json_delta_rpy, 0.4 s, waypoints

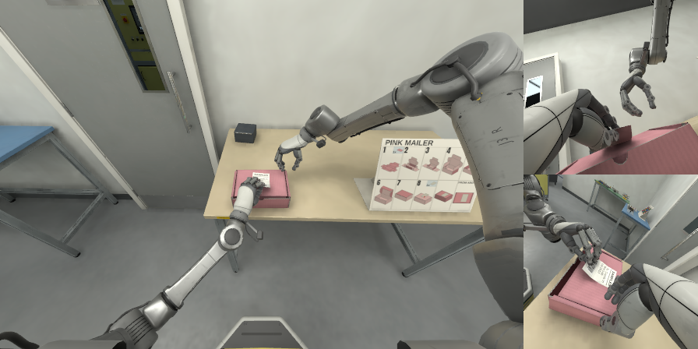R 676 -113 137, -7 -6 -100, 17 98 -8, 30, tips 15 28 134, 25 73 136, 6 74 135, -11 74 131. L 598 4 106, 81 -39 -43, -47 0 -88, 0, tips 18 -46 134, 25 -56 135, 6 -58 135, -12 -60 130. Base. Head 0 45. Camera 136 -2 637, 71 0 -71, 0 -100 0

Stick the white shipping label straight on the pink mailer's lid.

{"right": {"position": {"x": 4.8, "y": 88.9, "z": -30.1}, "rotation": {"roll": -0.2, "pitch": -0.2, "yaw": -0.5}, "thumb": {"thumb_x": -0.1, "thumb_y": 0.2, "thumb_z": 0.5}, "index": {"index_x": 0.3, "index_y": 0.7, "index_z": -0.5}, "middle": {"middle_x": 0.0, "middle_y": 0.5, "middle_z": 0.7}}, "left": {"position": {"x": 0.5, "y": 0.8, "z": -0.2}, "thumb": {"thumb_x": -0.1, "thumb_y": -28.0, "thumb_z": -13.8}, "index": {"index_x": -4.3, "index_y": 18.9, "index_z": -9.0}, "middle": {"middle_x": -0.5, "middle_y": 7.9, "middle_z": -3.6}, "ring": {"ring_x": 0.0, "ring_y": 1.0, "ring_z": -0.5}}, "base": {"forward": -0.6, "left": 0.0, "turn_left": 0.0}}
